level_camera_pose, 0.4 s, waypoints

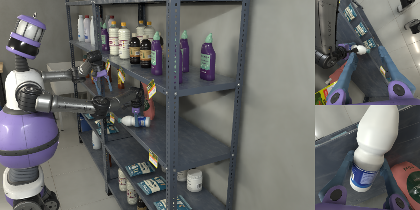R -129 695 1771, 4 97 22, 15 -23 96, 64. L -317 472 1707, 26 96 -10, -96 25 -12, 55. Camera 729, 0 31 95, 100 1 0
R468674693504597522515477596064 L421618677526596490404525488055

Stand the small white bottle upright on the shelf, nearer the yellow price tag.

R461666689502592540532462586054
